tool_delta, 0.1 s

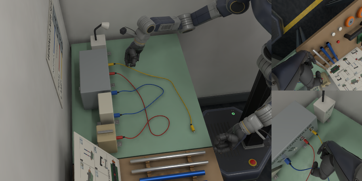R -53 1204 1143, -11 71 -69, -41 60 68, 15, tips 17 26 106, 17 68 108, 6 44 74, -10 40 66, -21 39 60. L 285 1171 677, -98 2 -19, -4 -100 8, 15, tips 17 -26 106, 17 -68 108, 7 -44 74, -10 -40 66, -21 -39 59. Base. Camera 1306, -1 77 64, 100 2 0

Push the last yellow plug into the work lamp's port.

R465432577496482461501t500500500i500501500m500500500r500500500l500500500 L500500500500500500501i500500500m500500500r500501499l501500500 B500500500
